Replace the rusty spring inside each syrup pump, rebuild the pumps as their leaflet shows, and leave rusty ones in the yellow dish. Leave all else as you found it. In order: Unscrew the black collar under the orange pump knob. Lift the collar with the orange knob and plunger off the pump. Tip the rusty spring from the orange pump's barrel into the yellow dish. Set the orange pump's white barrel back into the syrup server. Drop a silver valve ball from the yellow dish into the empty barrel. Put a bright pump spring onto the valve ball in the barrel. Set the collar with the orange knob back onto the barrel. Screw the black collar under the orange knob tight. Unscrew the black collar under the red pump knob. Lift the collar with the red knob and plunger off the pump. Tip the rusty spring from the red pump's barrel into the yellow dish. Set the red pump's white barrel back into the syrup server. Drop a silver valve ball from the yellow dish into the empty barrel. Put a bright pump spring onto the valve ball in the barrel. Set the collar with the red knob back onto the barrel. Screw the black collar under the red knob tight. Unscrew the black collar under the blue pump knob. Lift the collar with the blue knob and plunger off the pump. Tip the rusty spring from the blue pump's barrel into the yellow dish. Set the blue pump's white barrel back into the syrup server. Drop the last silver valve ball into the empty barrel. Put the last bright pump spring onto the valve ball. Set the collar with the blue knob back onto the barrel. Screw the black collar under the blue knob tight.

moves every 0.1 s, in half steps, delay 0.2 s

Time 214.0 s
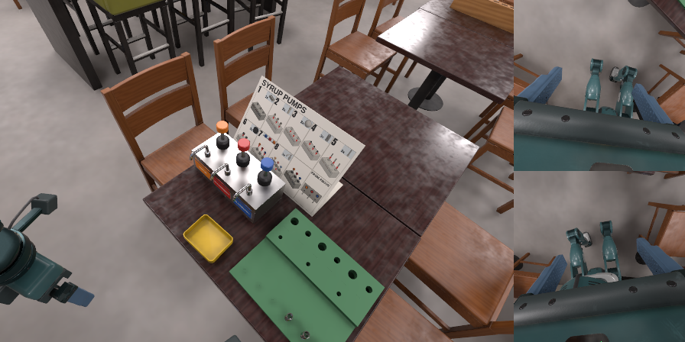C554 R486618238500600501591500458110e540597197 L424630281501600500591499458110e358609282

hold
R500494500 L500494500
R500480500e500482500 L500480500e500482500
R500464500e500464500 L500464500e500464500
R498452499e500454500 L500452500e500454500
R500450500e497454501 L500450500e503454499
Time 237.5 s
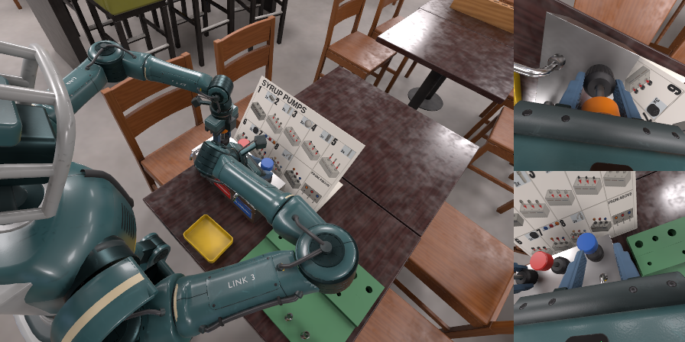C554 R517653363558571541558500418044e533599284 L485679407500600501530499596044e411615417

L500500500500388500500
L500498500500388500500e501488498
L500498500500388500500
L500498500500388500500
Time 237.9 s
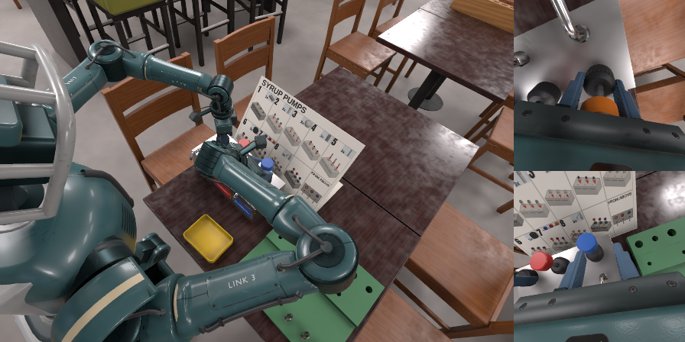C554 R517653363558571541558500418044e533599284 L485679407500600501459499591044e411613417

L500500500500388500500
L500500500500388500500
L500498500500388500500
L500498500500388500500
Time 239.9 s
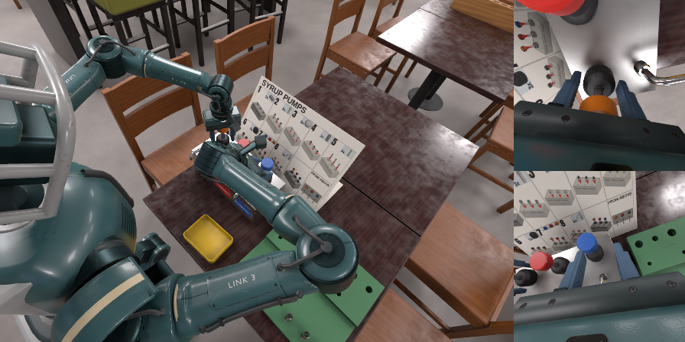C554 R517653363558571541558500418044e533599284 L485679407499600500401499489055e411612417

L500500500501608498500
L500500500500606500500
L500500500500606500500
L500500500500608500500
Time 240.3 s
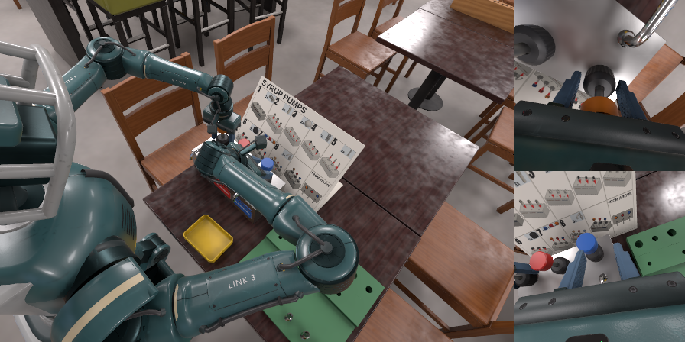C554 R517653363558571541558500418044e533599284 L485679407499600500422499563055e411613417

L498500499500608500500
L500500500500608500500
L500500500500608500500
L500502500500608500500e500500500
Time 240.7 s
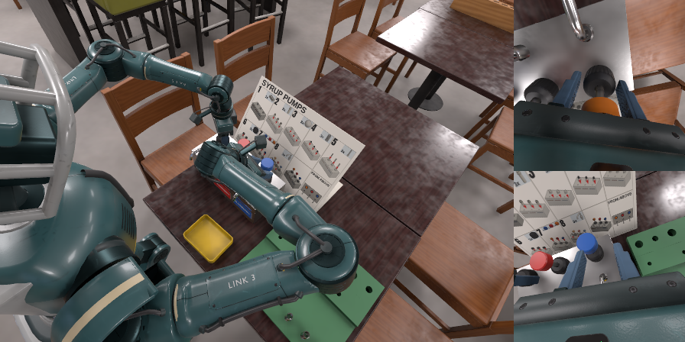C554 R517653363558571541558500418044e533599284 L485679407500600501490499600055e411614417

L500502500500608500500
L502500501500606500500
L500502500500606500500
L500500500500606500500
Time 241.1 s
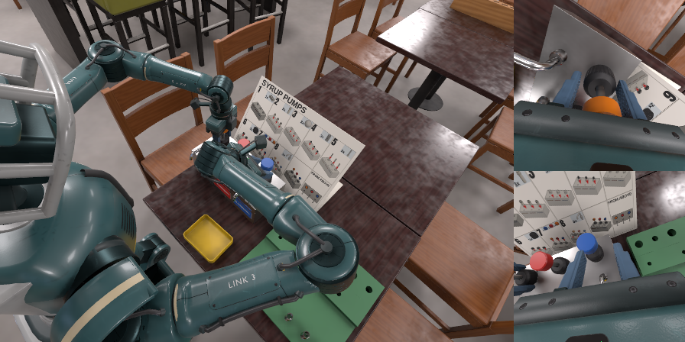C554 R517653363558571541558500418044e533599284 L484679407500600501564499577055e411615417

L500500500500604500500
L499500502500582500500
L499502502500554500478
L500500500500530500500
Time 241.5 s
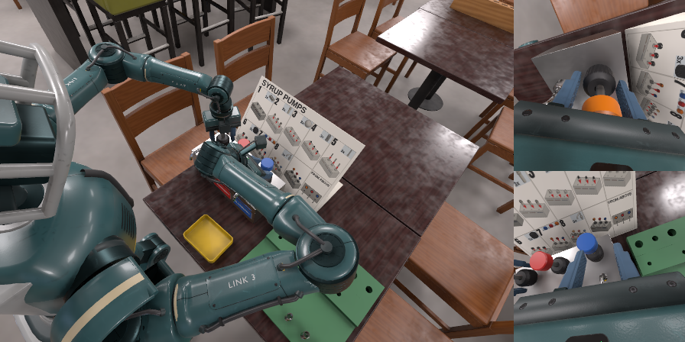C554 R517653363558571541558500418044e533599284 L484679407501600500599499516055e410616417

L500500500500514500500
hold
hold
hold
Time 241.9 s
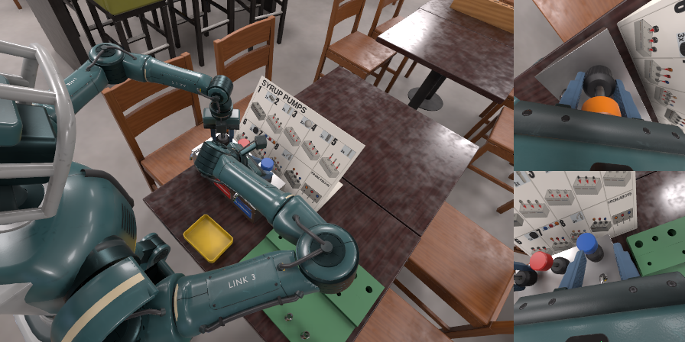C554 R517653363558571541558500418044e533599284 L484679407501600500600499502044e410617417

hold
L500500500500460500500
L501500498500420500500e501488498
L500500500500400500500
L500500500500394500500
L500500500500392500500
